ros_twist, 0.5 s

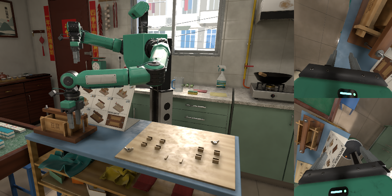R 537 -59 371, 0 -1 -100, -34 -94 1, 110. L 671 407 120, 0 0 -100, -74 -68 0, 40. Base. Camera 825 1280 476, -51 -82 -27, -85 53 0

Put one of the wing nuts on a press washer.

right_twist: {linear: {x: 0.000, y: 0.001, z: 0.000}, angular: {x: 0.00, y: 0.00, z: 0.00}}
right_gripper: {position: 0.110}
left_twist: {linear: {x: -0.157, y: 0.168, z: -0.038}, angular: {x: 0.00, y: -0.01, z: 0.11}}
left_gripper: {position: 0.044}
cmd_vel: {linear: {x: 0.000, y: 0.000}, angular: {z: 0.000}}
